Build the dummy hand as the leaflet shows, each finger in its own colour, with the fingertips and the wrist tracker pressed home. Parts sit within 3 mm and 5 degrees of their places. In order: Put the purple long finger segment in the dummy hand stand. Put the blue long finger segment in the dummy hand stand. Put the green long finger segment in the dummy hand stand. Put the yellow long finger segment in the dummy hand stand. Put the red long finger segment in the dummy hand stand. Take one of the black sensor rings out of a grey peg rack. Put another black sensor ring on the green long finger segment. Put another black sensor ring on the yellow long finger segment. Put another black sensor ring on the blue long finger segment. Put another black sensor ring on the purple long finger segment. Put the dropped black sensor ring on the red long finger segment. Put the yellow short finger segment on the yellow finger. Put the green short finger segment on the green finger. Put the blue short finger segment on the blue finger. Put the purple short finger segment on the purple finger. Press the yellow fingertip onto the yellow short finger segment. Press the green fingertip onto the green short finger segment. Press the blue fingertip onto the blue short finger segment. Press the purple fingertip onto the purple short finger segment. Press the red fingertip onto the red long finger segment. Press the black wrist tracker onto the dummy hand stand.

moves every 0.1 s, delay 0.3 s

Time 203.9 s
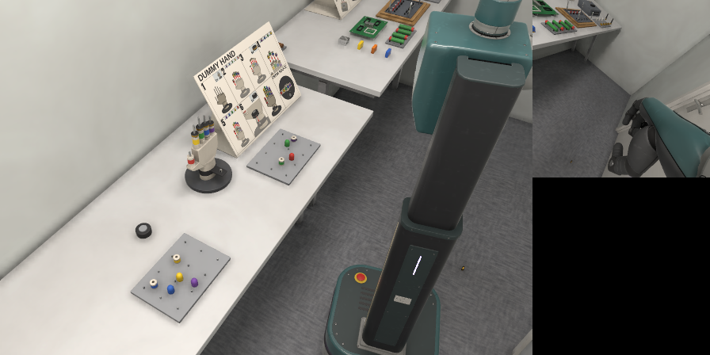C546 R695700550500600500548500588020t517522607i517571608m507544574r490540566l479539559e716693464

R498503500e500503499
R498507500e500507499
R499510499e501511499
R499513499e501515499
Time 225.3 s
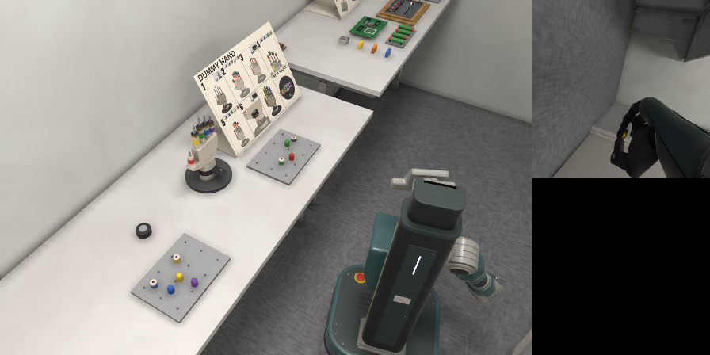C546 R692881554586550496504499600007t517530607i518561608m507544565r490542558l479541552e701874472

R500479500e500479500
R500479499e500479500
R499479500e500479500
R499479500e500479500
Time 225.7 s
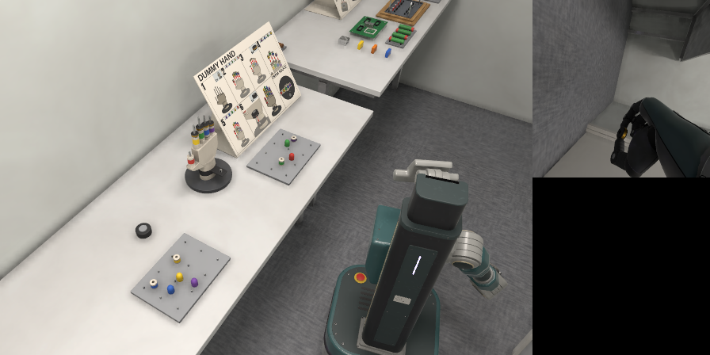C546 R692869554586550497504499600007t517530607i518561608m507544565r490542558l479541552e701865472

R500480500e500479499
R500479499e500479499
R500479499e500479500
R499479500e500480500
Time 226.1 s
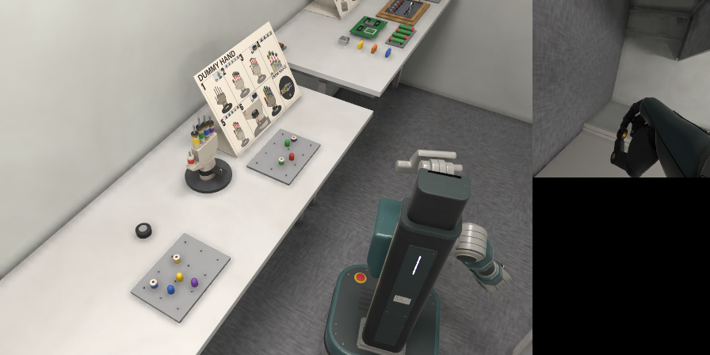C546 R692861554586550496504500600007t517530607i518561608m507544565r490542558l479541552e701856472

R499480500e500480500
R499480500e500480500
R500479500e500480500
R500479500e500480500
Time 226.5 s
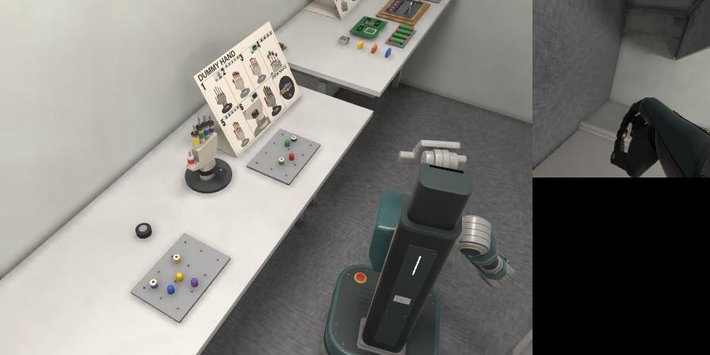C546 R692852554586550496504500600007t517530607i518561608m507544565r490542558l479541552e701847472

R499480499e500480499
R499480499e500479499
R499478500e500479500
R500479500e500479500
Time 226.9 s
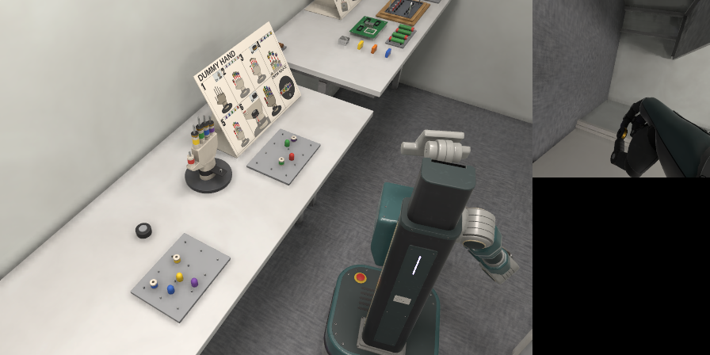C546 R692843554586550496504500600007t517530607i518561608m507544565r490542558l479541552e701839472

R500480500e500479500
R500479499e500479500
R499479499e500479500
R499479500e500479500
